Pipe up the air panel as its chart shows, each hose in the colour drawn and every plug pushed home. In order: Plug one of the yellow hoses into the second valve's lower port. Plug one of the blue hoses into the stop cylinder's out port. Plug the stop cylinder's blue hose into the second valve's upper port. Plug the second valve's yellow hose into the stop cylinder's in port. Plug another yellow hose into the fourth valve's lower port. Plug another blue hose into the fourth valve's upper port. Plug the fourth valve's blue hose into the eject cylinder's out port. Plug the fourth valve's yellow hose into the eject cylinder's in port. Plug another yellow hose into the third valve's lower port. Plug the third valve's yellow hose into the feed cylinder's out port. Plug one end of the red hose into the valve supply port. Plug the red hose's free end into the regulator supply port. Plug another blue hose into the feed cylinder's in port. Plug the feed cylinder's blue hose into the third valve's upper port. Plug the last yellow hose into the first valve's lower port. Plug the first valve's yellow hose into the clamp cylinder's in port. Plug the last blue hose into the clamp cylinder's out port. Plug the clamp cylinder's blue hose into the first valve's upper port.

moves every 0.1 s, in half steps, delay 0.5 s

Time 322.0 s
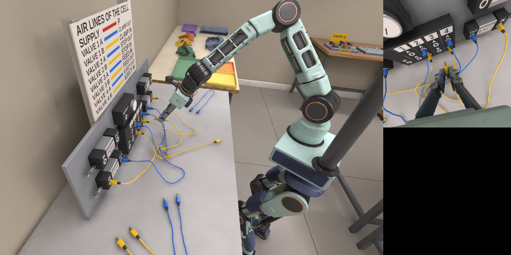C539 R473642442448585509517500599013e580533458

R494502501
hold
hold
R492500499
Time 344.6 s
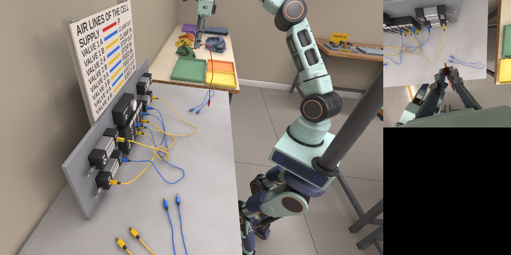C539 R510572497494600500495499600014e591533468

R513516392498512498500
R511528394498512498500
R505536397498510500500
R499546400498510500500
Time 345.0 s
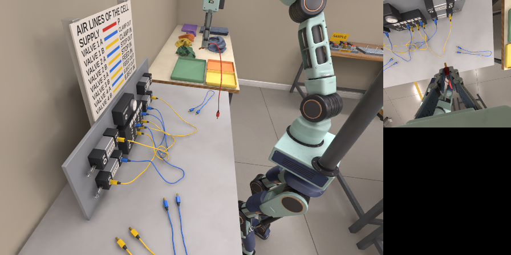C539 R516565476498600500506500600014e598523459

R494554406500510500500e502494478
R488564411500510500500
R483568417498510500500
R477574422498510502500
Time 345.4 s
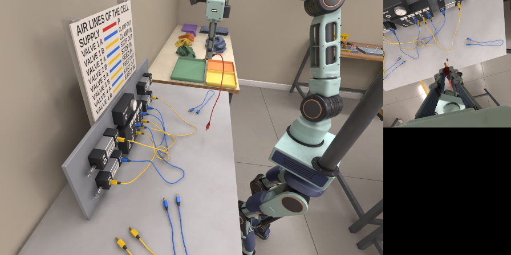C539 R519570452500600500515500599014e605516448

R470578429500508504500
R461582440501504510500
R450584451502500516500
R442584464504496522500
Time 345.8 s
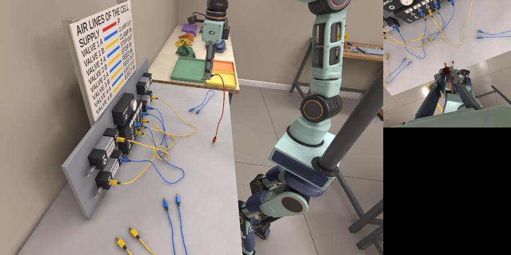C539 R517584430501600500524499597014e604514441

R434584471505494524500e460520504
R427582478505492528500e458520506
R424580486507490529500e460520500
R423578490507488531500
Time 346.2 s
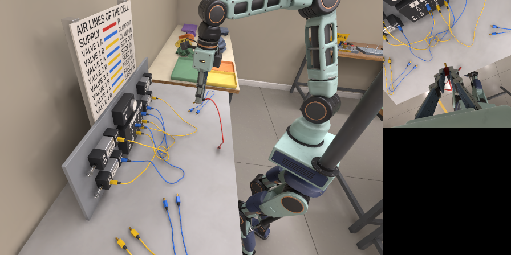C539 R510600417497600502528499596014e597516441

R423578490505486532500
R423578490503486532500
R423578492503488532500
R425576494503490528500
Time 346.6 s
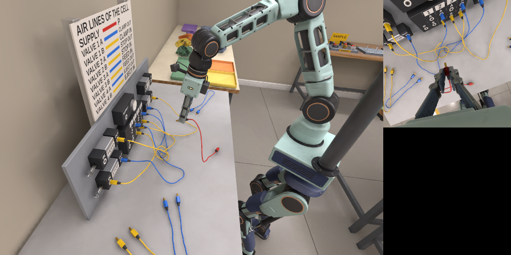C539 R496618411480598505523500597014e587521442

R427568496502492520500e445542478
R430562504501494512500e443552490
R437554509e447552498
R461530508e468532499
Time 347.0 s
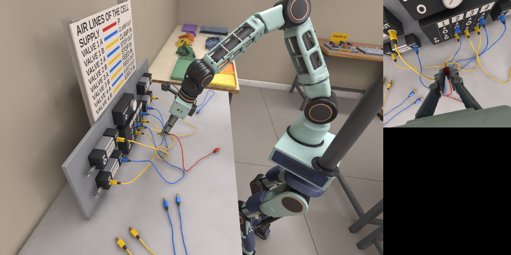C539 R479635408459591506515500599014e577526440

R485508506e490510497
Re500500498
hold
hold
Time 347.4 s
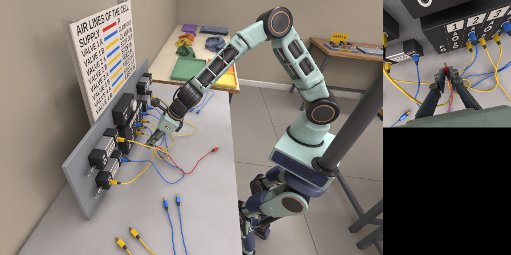C539 R465650408448586505510500600014e565536435

hold
R498498502
hold
hold
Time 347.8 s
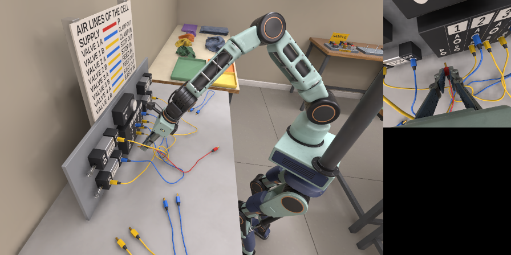C539 R461653408448585504509501600014e561540435

hold
R484504502
R472508503
R480508502
R494502501500500502500
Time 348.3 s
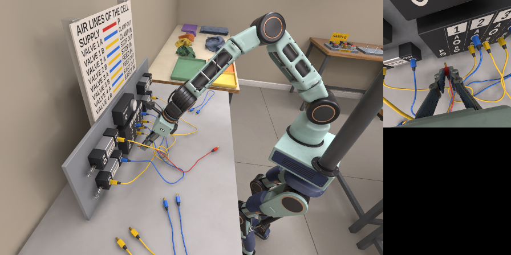C539 R461653408448585505509500600014e561540435

hold
hold
R500500500
hold
